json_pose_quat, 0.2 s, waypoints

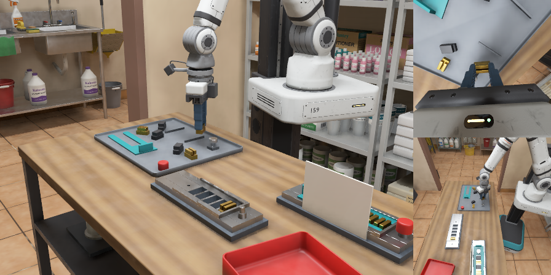R 177 -403 943, 0 0 -100, -83 56 0, 26. Base. Camera 1274 -756 1316, -89 30 -34, 32 95 0
{"arm": {"position": [0.177, -0.403, 0.943], "rotation": [0.002, -0.470, 0.883, -0.001], "gripper": 0.026}, "base": [0.000, 0.000, 0.000]}

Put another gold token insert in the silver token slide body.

{"arm": {"position": [0.222, -0.413, 0.964], "rotation": [0.001, -0.437, 0.899, 0.000], "gripper": 0.019}}
